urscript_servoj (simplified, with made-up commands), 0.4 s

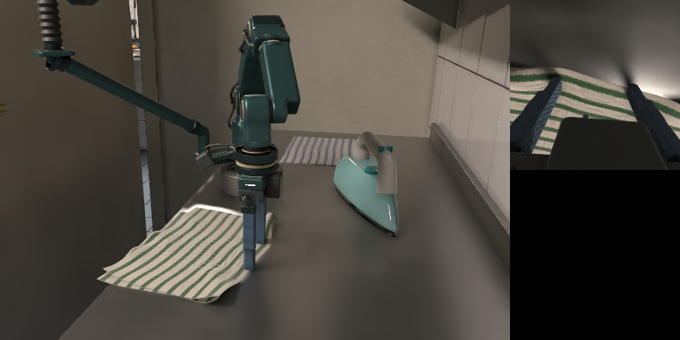R joints 25 44 87 0 50 -70, 287 -178 14, 0 0 -100, 72 -70 0, 79. Camera 867 -557 379, -80 52 -31, 55 84 0
servoj([0.4309, 0.7605, 1.5146, -0.0045, 0.8689, -1.2294])
rq_move(4)

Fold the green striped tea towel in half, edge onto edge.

servoj([0.3417, 0.7936, 1.4507, 0.0033, 0.8946, -1.1422])
